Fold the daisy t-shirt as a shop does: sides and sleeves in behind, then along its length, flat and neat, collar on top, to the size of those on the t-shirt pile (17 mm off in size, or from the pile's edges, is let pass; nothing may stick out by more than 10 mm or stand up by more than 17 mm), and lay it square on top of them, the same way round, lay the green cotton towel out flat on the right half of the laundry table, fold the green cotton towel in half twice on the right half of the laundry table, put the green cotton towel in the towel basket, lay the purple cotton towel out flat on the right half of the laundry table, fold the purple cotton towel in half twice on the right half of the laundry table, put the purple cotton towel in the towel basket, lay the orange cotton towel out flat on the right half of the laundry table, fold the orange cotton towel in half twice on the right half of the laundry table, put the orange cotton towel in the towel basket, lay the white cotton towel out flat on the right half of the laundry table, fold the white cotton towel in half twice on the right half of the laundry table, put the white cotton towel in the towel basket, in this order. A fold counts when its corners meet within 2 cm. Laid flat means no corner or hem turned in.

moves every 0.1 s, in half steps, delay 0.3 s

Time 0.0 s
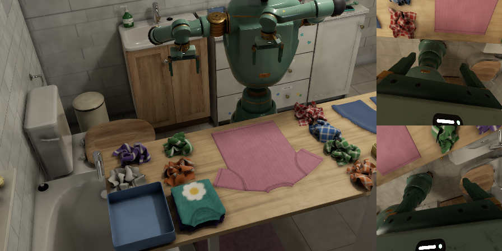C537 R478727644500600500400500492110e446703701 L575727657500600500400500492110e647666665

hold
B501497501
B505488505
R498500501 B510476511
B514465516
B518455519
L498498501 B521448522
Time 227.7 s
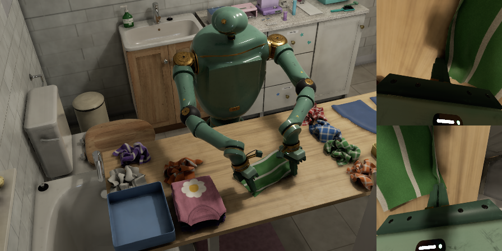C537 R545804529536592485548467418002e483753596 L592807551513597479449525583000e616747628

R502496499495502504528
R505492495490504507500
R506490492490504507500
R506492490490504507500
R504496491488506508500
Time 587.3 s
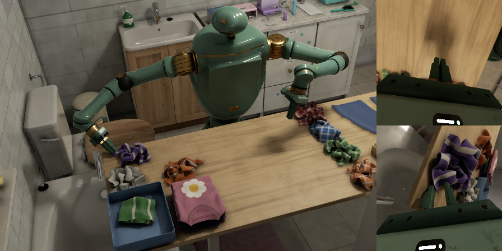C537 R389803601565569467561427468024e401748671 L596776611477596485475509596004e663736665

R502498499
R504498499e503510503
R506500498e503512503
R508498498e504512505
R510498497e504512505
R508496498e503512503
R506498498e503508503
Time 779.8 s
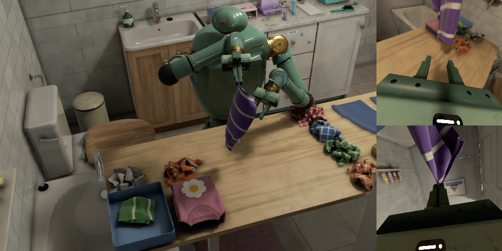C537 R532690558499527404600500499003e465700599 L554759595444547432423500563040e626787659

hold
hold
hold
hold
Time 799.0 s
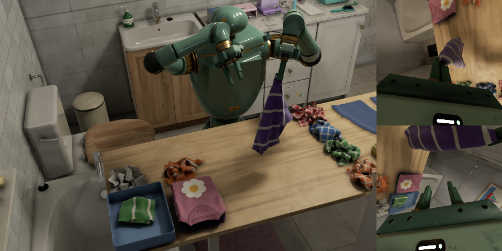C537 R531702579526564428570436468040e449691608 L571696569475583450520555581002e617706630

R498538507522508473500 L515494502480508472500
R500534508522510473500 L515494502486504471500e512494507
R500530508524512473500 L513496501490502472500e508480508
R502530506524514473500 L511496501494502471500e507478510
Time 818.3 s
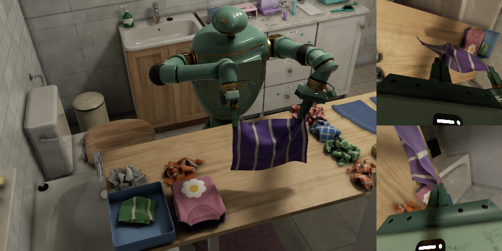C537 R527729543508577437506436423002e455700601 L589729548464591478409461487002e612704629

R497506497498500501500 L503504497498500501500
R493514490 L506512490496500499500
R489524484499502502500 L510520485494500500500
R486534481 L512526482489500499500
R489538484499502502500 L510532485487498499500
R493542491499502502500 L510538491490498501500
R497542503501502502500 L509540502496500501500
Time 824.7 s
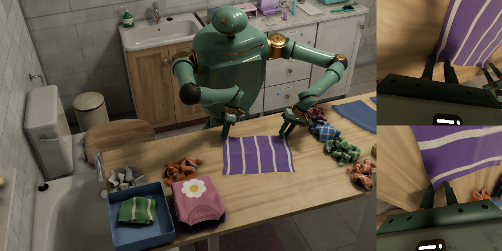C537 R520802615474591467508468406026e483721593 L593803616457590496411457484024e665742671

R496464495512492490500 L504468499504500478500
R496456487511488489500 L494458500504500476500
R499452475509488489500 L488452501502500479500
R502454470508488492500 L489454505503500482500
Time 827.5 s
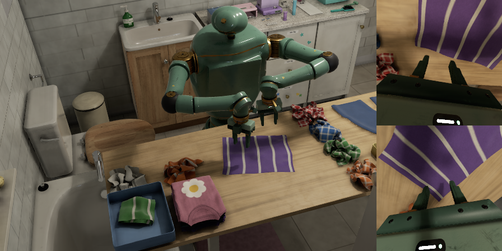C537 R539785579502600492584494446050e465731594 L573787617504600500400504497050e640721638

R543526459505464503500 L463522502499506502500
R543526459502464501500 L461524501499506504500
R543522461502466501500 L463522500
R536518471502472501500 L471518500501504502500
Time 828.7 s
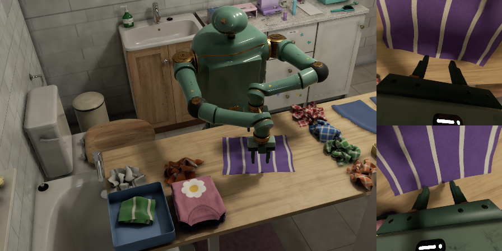C537 R556795561500600500600500495050e492741595 L558796617500600500400500505050e628728630

R497528503500502500500 L505528496
R499532504 L503534497
R499534504 L501534498498502501500
R497530503 L499530498
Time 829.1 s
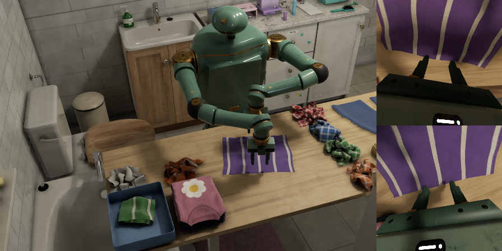C537 R555797561500600500600500494050e491742595 L559798616500600500400500505050e628729630

R496522501 L499520498
R498514501 L498512501
R498510501 L499508502
R500508500 L499508502
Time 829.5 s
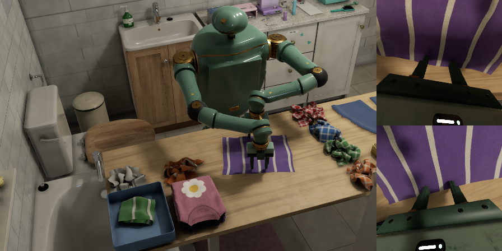C537 R555804562500600500600500494050e491746596 L559805616500600500400500506050e628735631

R500506500 L498508501
R500504500 L498506501
hold
hold
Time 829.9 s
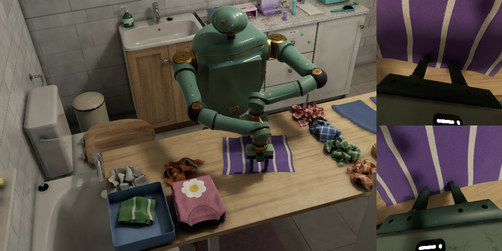C537 R555807561500600500600500494050e491748596 L559807616500600500400500506050e628736631

L500506500
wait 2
R500502500500502500497 L500506500500500500497
hold
R498502501500500500497 L500506500500500500497
R498502501500500500497 L500506500500500500497
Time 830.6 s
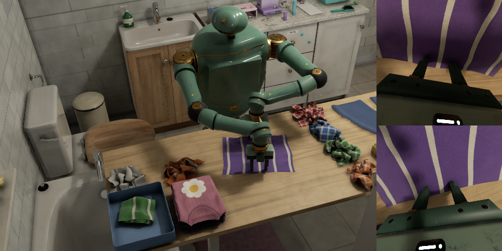C537 R555807561500600500600500494050e491748597 L559807616500600500400500506050e628736631

R500502500500500500497 L500506500500500500497
R500502500500500500497 L500506500500500500497
R500502500500500500497 L500506500500500500497
R500502500500500500497 L500506500500500500497
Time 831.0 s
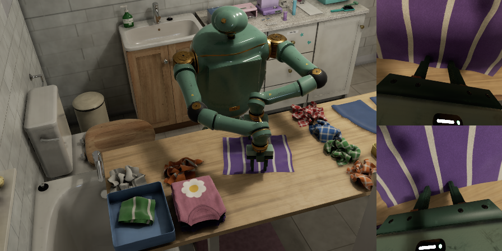C537 R555807561500600500600500493042e491748596 L559807615500600500400500506043e628736631

R500502500500500500497 L500506500500498500497
R500502500500500500497 L500506500500498500497
R498502501500500500497 L501506502500500500497
R498502501500500500497 L501506502500500500497
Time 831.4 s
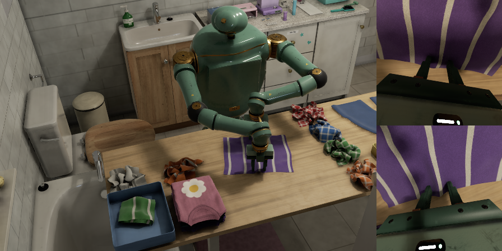C537 R555807561500600499600500493037e491748597 L559807615500600500400500506038e628737631

R500502500500500500497 L501508502500500500497
R501502502501500502497 L501508502502500499497
R501502502501500502497 L501506502502500499497
R500502500500500500497 L501506502500500500497
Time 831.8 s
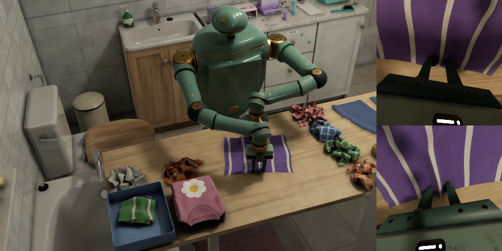C537 R555807561500600499600500493031e491748596 L559807615499600499400500506033e628737631

R498502501500500500497 L502508501500500500497
R498502501500500500497 L502508501500500500497
R498502501500500500497 L500506500500500500497
R500502500500500500497 L500508500500500500497
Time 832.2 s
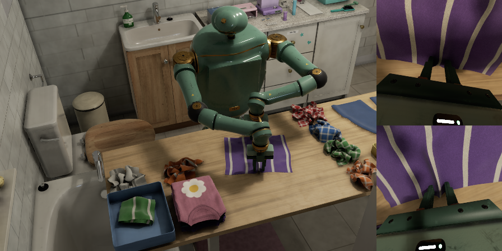C537 R555807561500600499600500493025e492748597 L559807615499600500400499506027e628737631

R500502500500500500497 L501508502500500500497
R500502500500500500497 L502506501502500499497
R500502500500500500497 L502508501502498499497
R498502501500500500497 L500508500499498498497
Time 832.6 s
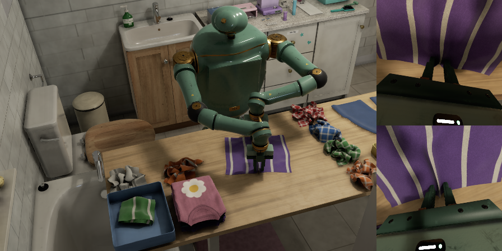C537 R555807561500600499600500493019e491748597 L559807615499600499400499506022e628737631

R498502501500500500497
R500502500500500500497 L501506502500500500497
R500502500501500502497
R500502500501500502497 L501508502500500500497
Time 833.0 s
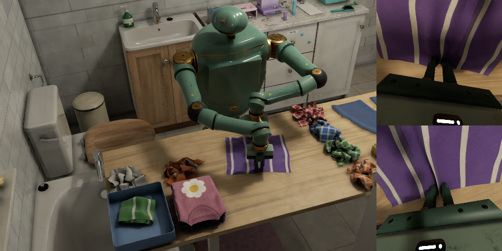C537 R555807562500600499600500493013e491748597 L559807615500600500400500506018e628736631

hold
R500502500500500500497 L501506502502500499497
hold
L501506502500500500497
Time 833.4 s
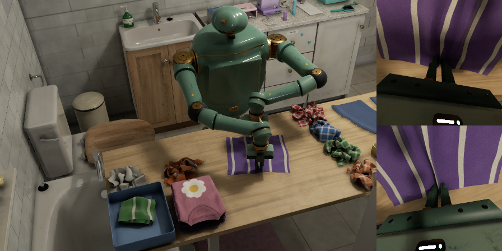C537 R555807562499600499600501493008e492748597 L559807615500600499400500506013e628736631

hold
R500502500500500500497 L502506501500500500497
hold
hold
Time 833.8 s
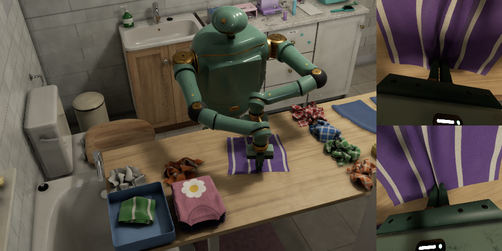C537 R555807561500600499600500493003e492748597 L558807615500600499400500506005e628736631

R498502501500500500507
hold
L501508502502500499507
hold
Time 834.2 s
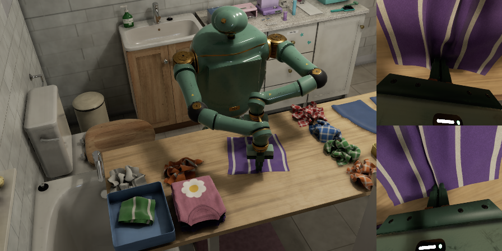C537 R555807562500600499600500493002e492748597 L558807615499600499400499506003e628736631

hold
R500502500
hold
hold
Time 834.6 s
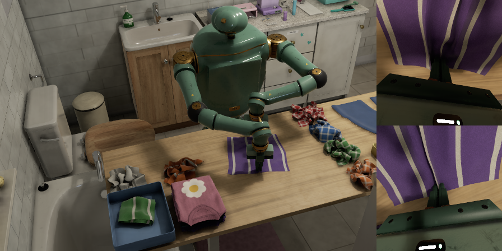C537 R555807562500600499600500493003e491748597 L558807615499600500400499506003e628736631

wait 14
R500496500 L501500502
R499488498501500498500 L501492504499500498500
R501476498 L502478506
R502466501499500498500 L502466506499500498500e498480499
R502460501499500496500 L505460503501500496500
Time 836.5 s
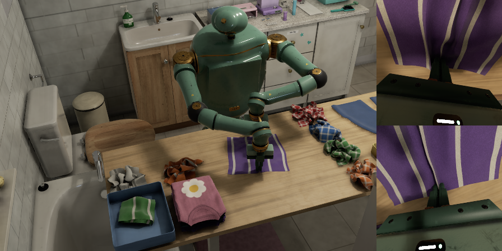C537 R555807561500600499600500493003e491748596 L559807615500600500400500506003e628736631

R504458499498500494500 L507458502500500494500
R505454496500502494500 L509454502500500492500
R510448497500502492500 L513450503500502492500
R514446498500502492500 L517446501502502491500
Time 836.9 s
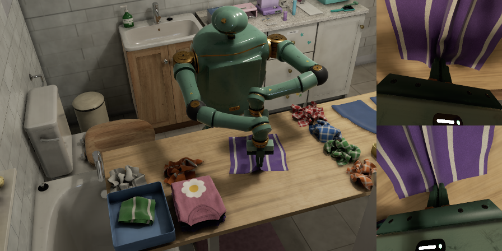C537 R556799561503600499600497493003e490745596 L560800616502600499400502506003e628732630

R518442499499502490500 L521444500501500489500
R522444498499502490500 L524446497501502487500
R524444497499502488500 L528446496501502487500
R531446498498502486500 L534444495498502486500e506454513
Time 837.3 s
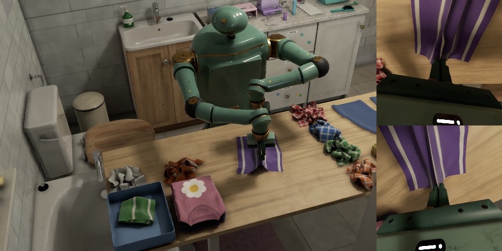C537 R558788561508600499599492492003e489740594 L563789616508600499401508507003e628721631

R532448497498502486500 L538446496498502486500
R536450496498502486500 L544450494500502485500
R540452495498502486500 L546456493500502485500
R546462493498504486500 L548464493500504485500
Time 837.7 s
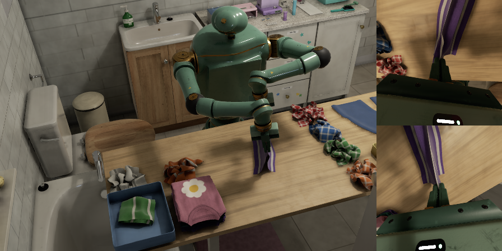C537 R564777560518598498598482490003e490735594 L569777615517598497402517509003e628711633

R552472492498504486500 L552472494498504486500
R551478490496504487500 L556478493498504486500
R549484490496506487500 L558480492498504486500
R548488493498506486500 L556482493498504486500
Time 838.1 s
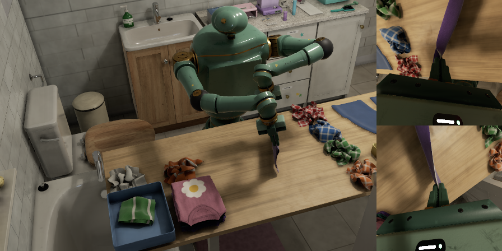C537 R573768558527596497596473488003e495731595 L579768613527596497404527511003e631702637

R548492495498504486500 L554488491498504486500e523500516
R538494496497504490500 L544492494499504490500e520504513
R526496497498504492500 L532496495500502494500
R512498499 L516496498
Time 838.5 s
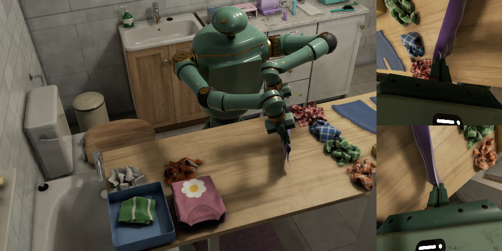C537 R583765556536593495592464486003e503730597 L591765611536593494408536513003e636698642

L504498501499500498500
L501498502499500498500
hold
hold
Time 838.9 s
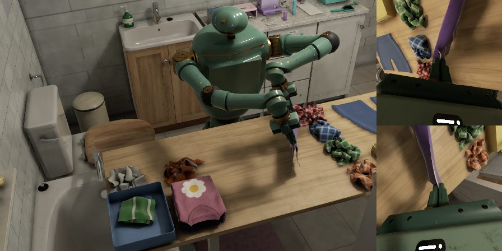C537 R588764555540591493590459484003e507730599 L597764610539592494409540514003e639699644

hold
hold
hold
hold
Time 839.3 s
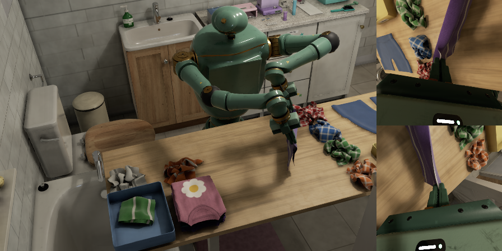C537 R588764556540591493590459484003e507730599 L597764610540591493410540514003e639699644

hold
hold
hold
hold
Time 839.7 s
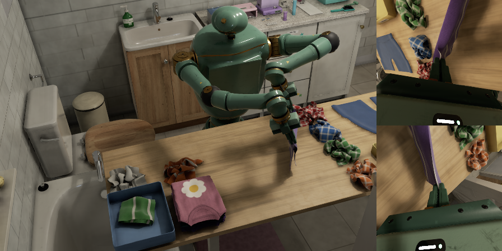C537 R588764556540591493590459484003e507730599 L597764610540591493410540514003e639699644

hold
hold
hold
hold
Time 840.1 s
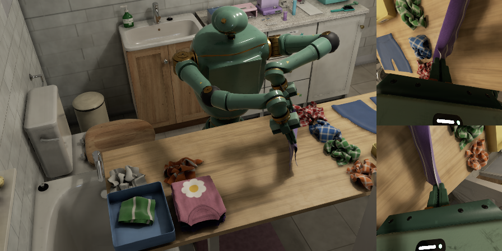C537 R588764556540591493590459484003e507730599 L597764610540591493410540514003e639699644

hold
hold
hold
hold
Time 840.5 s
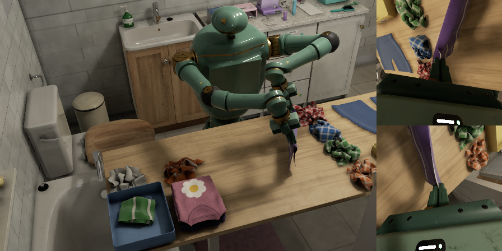C537 R588764556540591493590459484003e507730599 L597764610540591493410540514003e639699644

hold
hold
hold
hold
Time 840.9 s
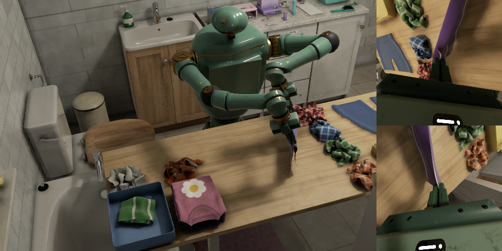C537 R588764556540591493590459484003e507730599 L597764610540591493410540514003e639699644

hold
hold
hold
hold
